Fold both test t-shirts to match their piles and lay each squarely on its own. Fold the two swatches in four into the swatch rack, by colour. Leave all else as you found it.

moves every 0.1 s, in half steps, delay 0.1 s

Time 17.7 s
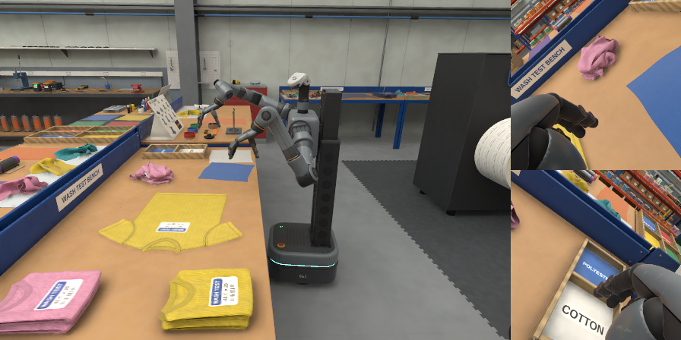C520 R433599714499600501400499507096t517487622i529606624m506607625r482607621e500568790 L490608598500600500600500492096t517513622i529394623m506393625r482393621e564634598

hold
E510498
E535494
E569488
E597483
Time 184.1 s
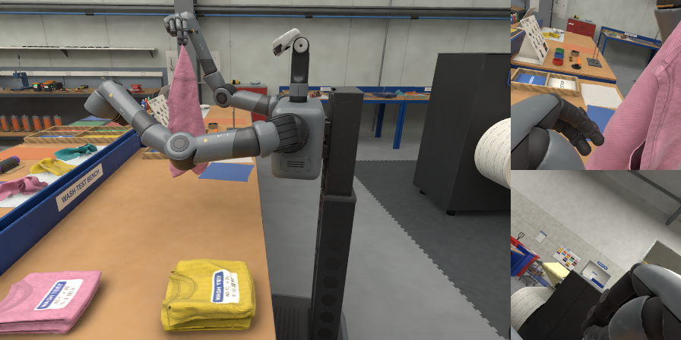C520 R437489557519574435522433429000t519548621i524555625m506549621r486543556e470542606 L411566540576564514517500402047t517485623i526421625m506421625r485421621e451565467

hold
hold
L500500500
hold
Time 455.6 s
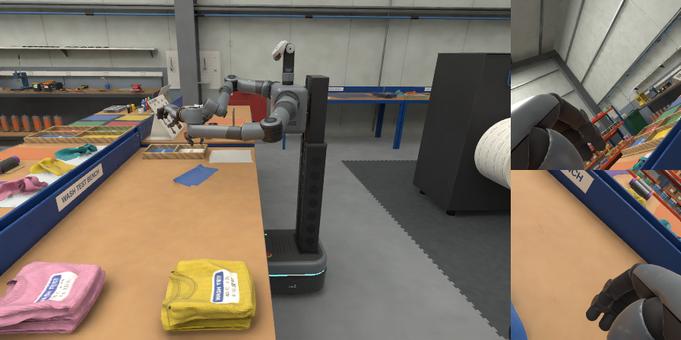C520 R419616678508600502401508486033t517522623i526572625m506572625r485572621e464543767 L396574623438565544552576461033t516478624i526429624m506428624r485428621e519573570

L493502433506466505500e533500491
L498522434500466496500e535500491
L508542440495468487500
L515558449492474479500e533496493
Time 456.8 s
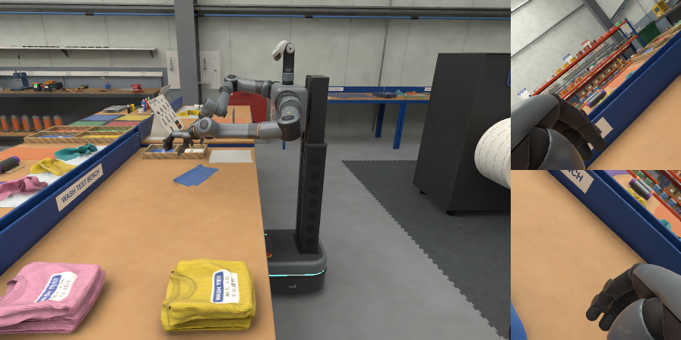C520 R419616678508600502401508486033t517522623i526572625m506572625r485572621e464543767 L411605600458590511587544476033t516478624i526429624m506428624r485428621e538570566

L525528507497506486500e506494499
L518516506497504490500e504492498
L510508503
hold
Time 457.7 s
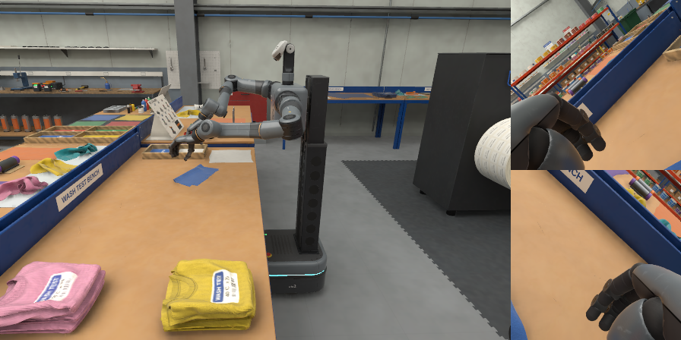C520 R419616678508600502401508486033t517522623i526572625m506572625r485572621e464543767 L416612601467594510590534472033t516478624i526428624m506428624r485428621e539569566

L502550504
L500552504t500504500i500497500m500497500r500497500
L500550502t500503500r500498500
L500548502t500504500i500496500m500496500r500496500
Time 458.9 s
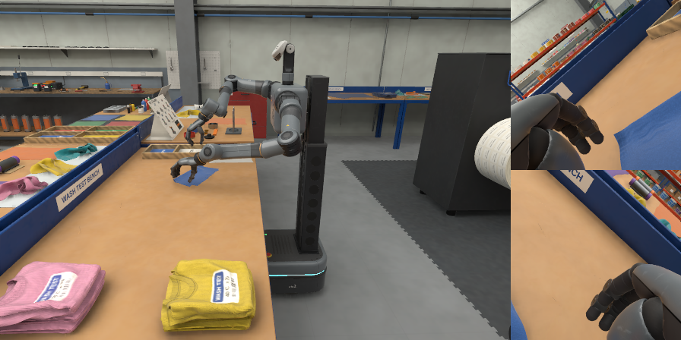C520 R419616678508600502401508486033t517522623i526572625m506572625r485572621e464543767 L417639603467594510590534472051t516487624i527419624m506419625r484419621e539587571

L500502500
hold
hold
L500504500
L500510500
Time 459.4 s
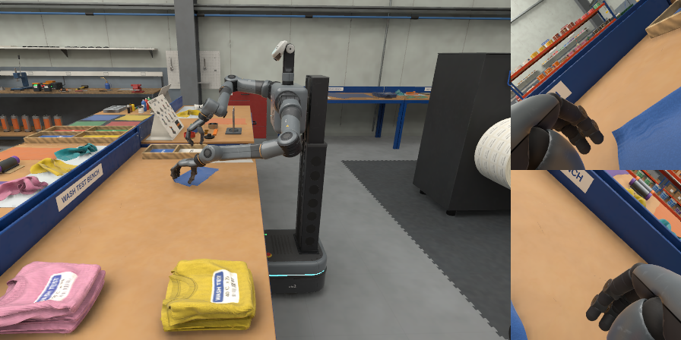C520 R419616678508600502401508486033t517522623i526572625m506572625r485572621e464543767 L417640603467594510590534472052t516487624i527419624m506419625r484419621e539588571

L500512500
L500512500
L500512500
L500510500
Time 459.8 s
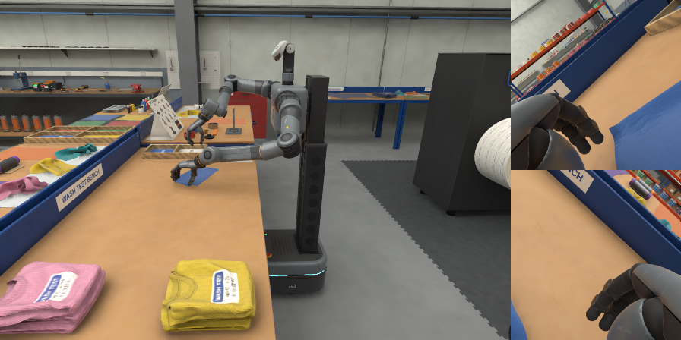C520 R419616678508600502401508486033t517522623i526572625m506572625r485572621e464543767 L417642602467594510590534472052t516487624i527419624m506419625r484419621e539589572

L500506500
Lt501500500
hold
L500506500t501501500
hold
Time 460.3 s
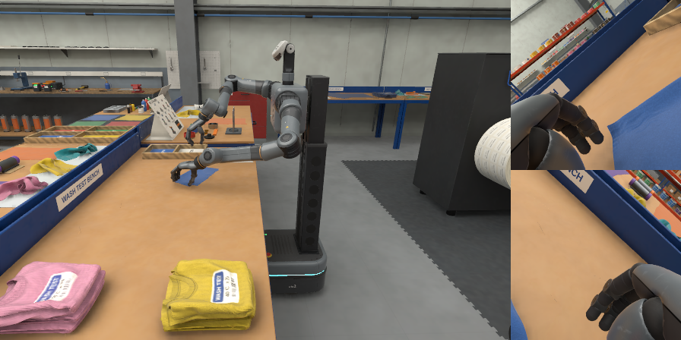C520 R419616678508600502401508486033t517522623i526572625m506572625r485572621e464543767 L417643602467594510590534472051t516487623i527419624m506419625r484419621e539589572

L504506500
L506506501
L512504501
L516504502t501503501
L518504502
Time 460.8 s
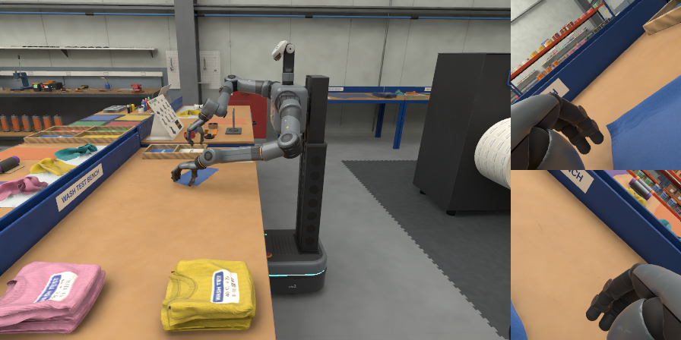C520 R419616678508600502401508486033t517522623i526572625m506572625r485572621e464543767 L418643603467594510590534472049t516485623i527419624m506419625r484419621e540589572

L518504502t501505500
L518504500t501505500
L516504500t501506500
L516504498
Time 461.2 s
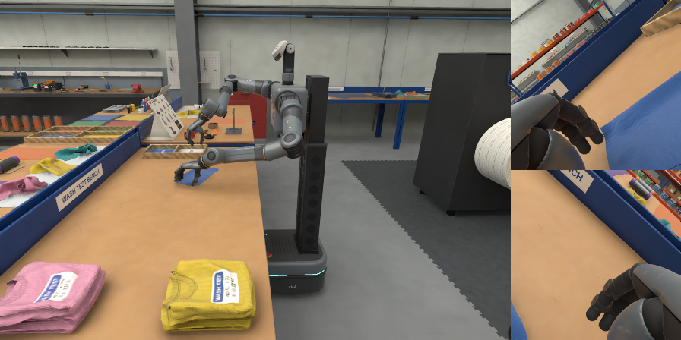C520 R419616678508600502401508486033t517522623i526572625m506572625r485572621e464543767 L421643603467594510590535472050t517486624i527419624m506419625r484419621e543589572

L516504498
L514504499t500505500
L510504501t499506500
hold
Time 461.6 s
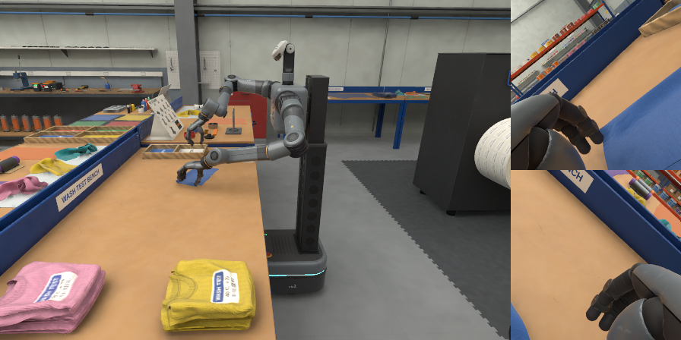C520 R419616678508600502401508486033t517522623i526572625m506572625r485572621e464543767 L424643603467594510590535472051t518487624i527419624m506419625r484419621e546588572

hold
L502506498
R500500500 Lt499505500
L502504498
L502500498
L502492498
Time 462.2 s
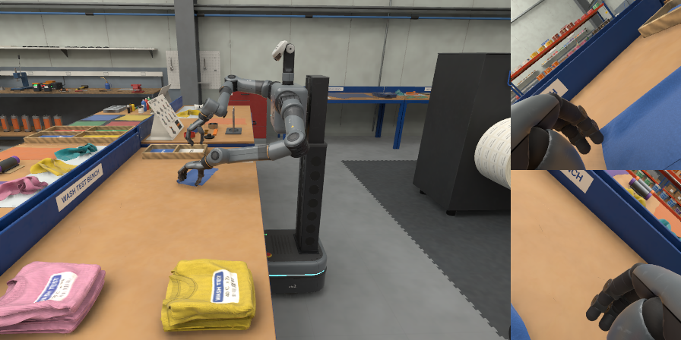C520 R419616678508600502401508486033t517522623i526572625m506572625r485572621e464543767 L425643603467594510590535472052t517487623i527419624m506419625r484419621e547588572

L500480498
L500468498t500498500i500501500m500501500r500501500
L500462498500496498500t500494500i500502500r501506500
L502462496498490496500t500497500m500502500r500502500
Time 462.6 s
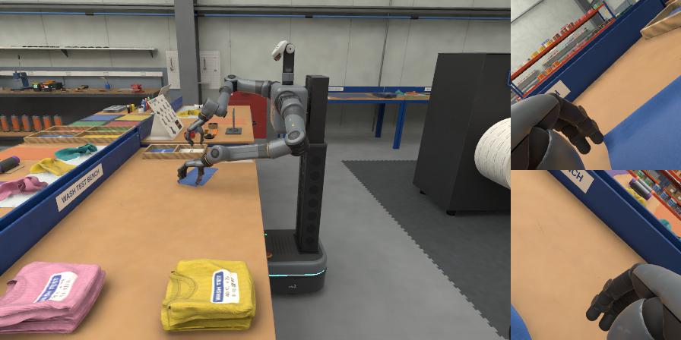C520 R419616678508600502401508486033t517522623i526572625m506572625r485572621e464543767 L425639602467594510590534472056t517491624i527419624m506419625r484419621e547585570

L505460494499484490500t500498500i500501500m500501500r500501500
L509458493499478488500t501491500i500505500m500503500r500501500
L513454491497476488500t500498500i500502500m500502500
L519454490497478486500t500495500i500504500m500505500r500503500
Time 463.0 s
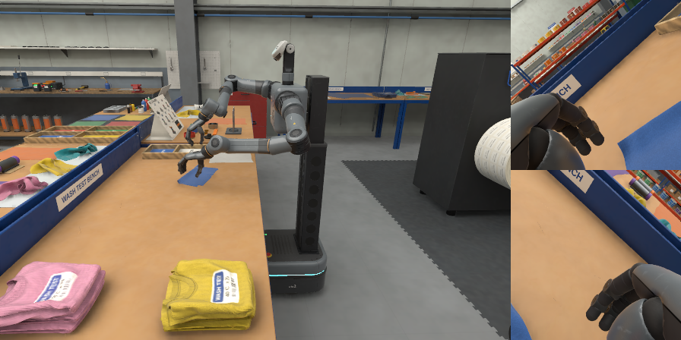C520 R419616678508600502401508486033t517522623i526572625m506572625r485572621e464543767 L426630601472596506594529483048t517486624i526422625m506421625r485422621e548585570

L521452488497478486500t500495500i500503500m500502500
L523454486497478486500t501487498i499507499m500503499r500503500
L521462488499482488500t500498500i500501500m500502500
L517472492499486492500t500494499i500504500m500504500
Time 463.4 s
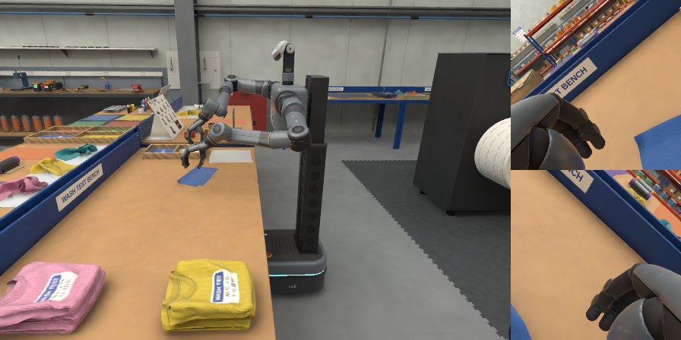C520 R419616678508600502401508486033t517522623i526572625m506572625r485572621e464543767 L432619598482598500598518500032t518475623i526429624m506425624r485426621e549579568

L509484495t499505501i500498501m500501501
L502496498500498498500
Lm500499500
hold
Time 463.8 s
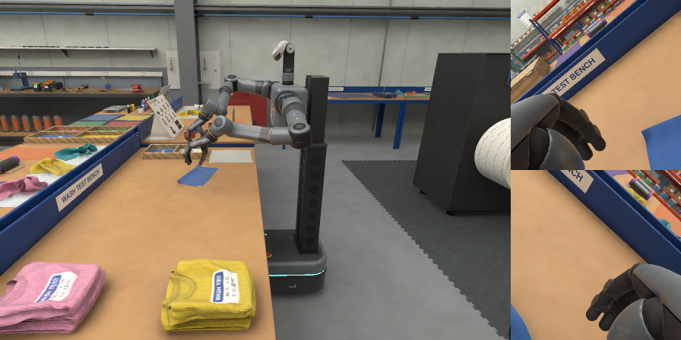C520 R419616678508600502401508486033t517522623i526572625m506572625r485572621e464543767 L434616597485599499599515505034t517478624i526428625m506427625r485427621e549578568

R502500498 Li500499500m500499500r500499500
R510500481500498504500 L496500502500504502500
R520500458499494508500 L492502503500506504500t500502500i500498500m500498500r500498500
R531502431497490512500e489506453 L488504503501510506500r500499500
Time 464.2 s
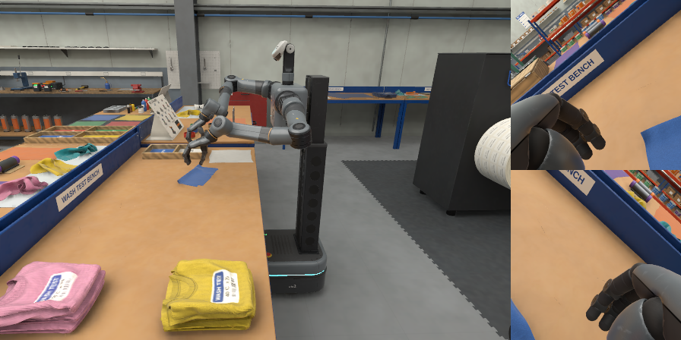C520 R421616675506600502401506484033t517522623i526572625m506572625r485572621e464543766 L433616597485599500599515503037t516480624i526426625m506426625r485426621e549578568

R537504411494488516500e488506441 L483508504501512508500r500499500
R537508409494486516500 L483510506501514508500t500502500i500499500m500499500r500499500
R536512415494486516500t500499500i500501500m500501500 L485512505501514508500i500498500m500498500r500498500
R536514421494486516500 L485512505501512508500t500502500r500498500
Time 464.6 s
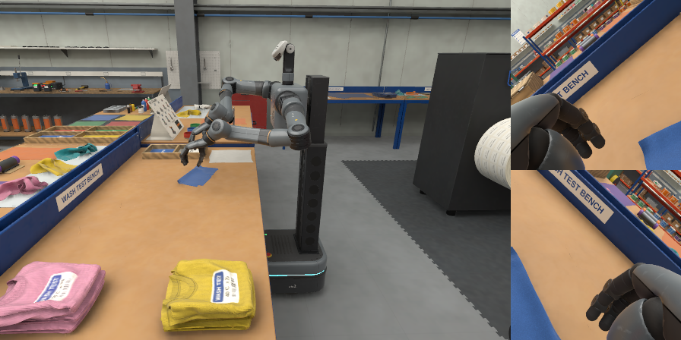C520 R428617657496600499403495475033t517522623i526572625m506572625r485572621e461545754 L429618598479598502598521495041t516482624i526425625m506424625r485424621e548579568

R532514425492486517500r500501500e498518443 L487516507501512508500r500498500
R529516429492486517500 L489518507501514508500t500502500i500498500m500498500r500498500
R526518438494488516500 L491518507501514508500
R525520448494488516500 L493520507501514508500t500503500i500498500m500498500r500498500
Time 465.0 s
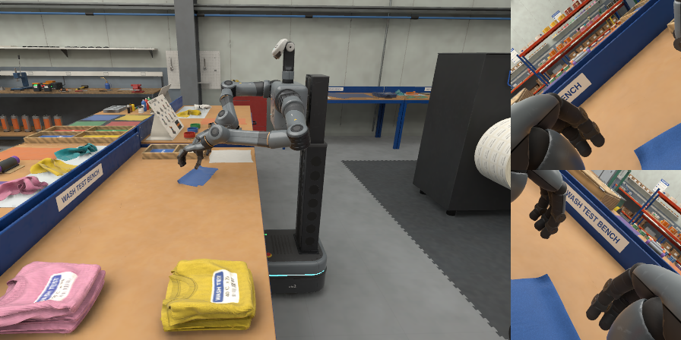C520 R434621641484598494408482466035t517521623i526573625m506573625r485573621e461550741 L426622600474596505595526485045t516484624i526422625m506422625r485422621e548580569

R521518454494486518500t500499500 L493520507501514508500
R516520463492486517500 L495520506501514508500t501502500i500498500m500498500r500498500
R511524469492486515500e504518480 L497522506501512508500t501502500m500498500r500498500
R505526474495490510500 L500524504499508506500i500498500
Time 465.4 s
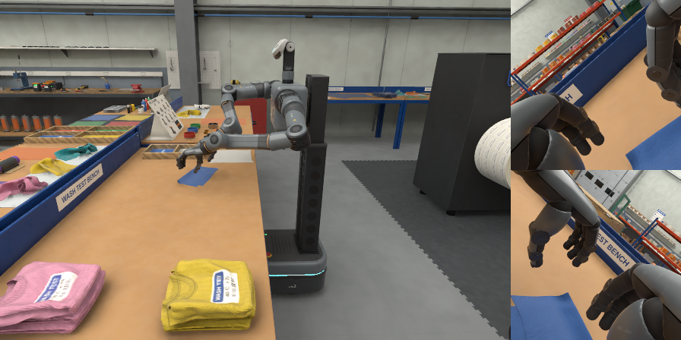C520 R438625631472595487414470458036t517520623i526573625m506573625r485573621e462555734 L425626601469595509591532475049t517486624i527420625m506420625r484420621e548580569

R502528478497494506500 L499526506500506504500t500501500
R500534482 L499530506
R501546486 L501536506
R501544488 L499536506
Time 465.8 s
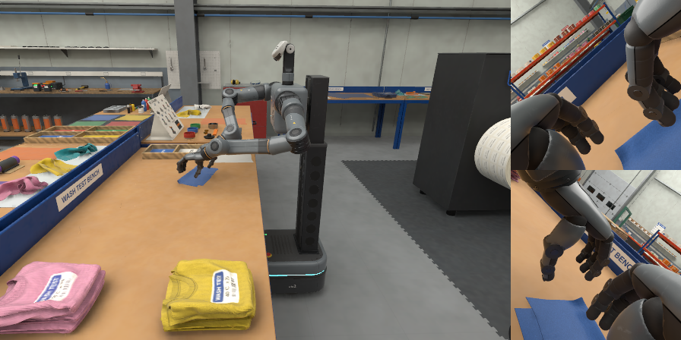C520 R438632626469594485417466455036t517520623i526573625m506573625r485573621e463560730 L425633602467594510590535472052t517487624i527419625m506419625r484419621e548583570

R503542492e508520481 L500534504
R500536496e507518489 L502530502
R500526500e505516494 L502524500
R500520504 L502520500
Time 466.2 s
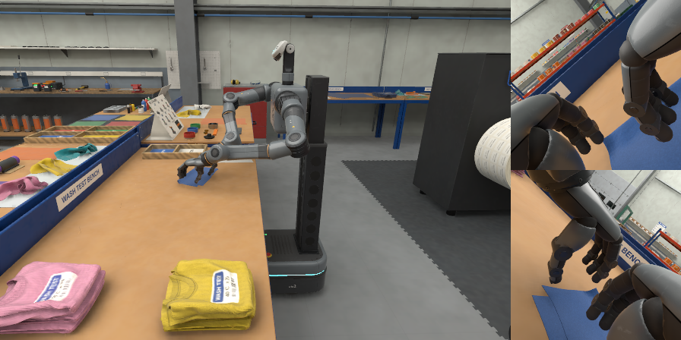C520 R438641624469594485417466455036t517520623i526573625m506573625r485573621e465566726 L425640603467594510590535472052t517487624i527419625m506419625r484419621e547588572

R500516502 L502518500
R500512500 L502514498
R500508500 L500508498
R500506500
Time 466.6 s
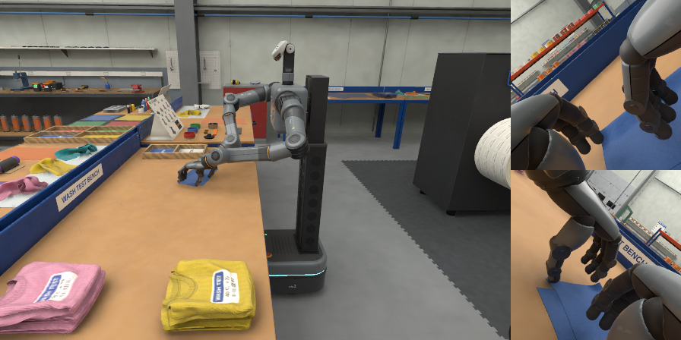C520 R438643625469594485417466455035t517521623i526573625m506573625r485573621e465568726 L425643603467594510589535472051t517487624i527419625m506419625r484419621e548590573

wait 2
L502506500
L504506500t499502500
Rt501498501 L508506501
L512506501
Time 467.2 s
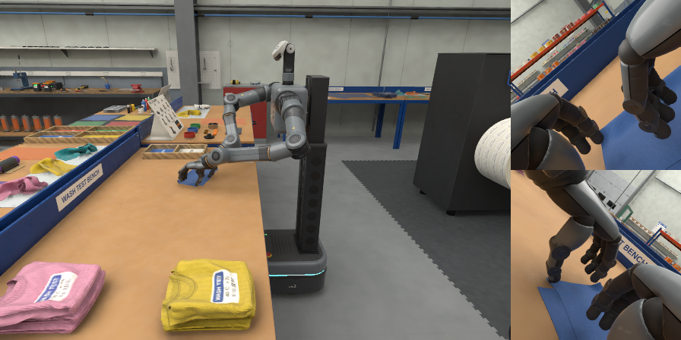C520 R438644625469594485417466455035t516522623i526573625m506573625r485573621e466568726 L426643603467594510590535472050t517485624i527419625m506419625r484419621e548590573

Rt501497501 L514506503t500504500
L514506503t500505500
L514506501t501505500
R500506500t500496501 L514504501t501506500
